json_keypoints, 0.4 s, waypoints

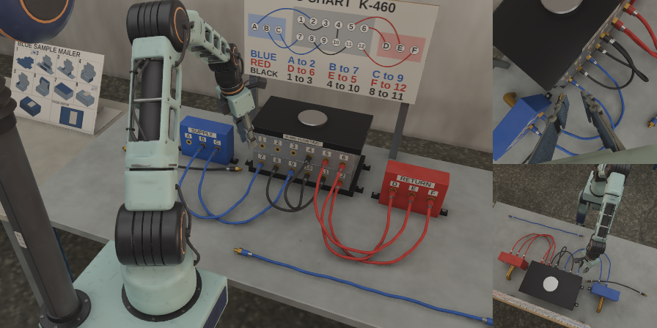R 618 57 1021, 21 -15 -97, -59 -81 0, 31. Base. Camera -427 -351 1782, 74 29 -61, 37 -93 0
{"arm": {"points": [593.1, 75.3, 1136.6, 632.8, 77.2, 1020.6, 602.9, 36.3, 1020.7]}, "base": [0.0, 0.0, 0.000]}

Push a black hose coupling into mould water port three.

{"arm": {"points": [598.7, 221.9, 1135.4, 635.2, 204.6, 1019.6, 589.8, 182.2, 1019.7]}, "base": [-0.1, 0.0, 0.000]}
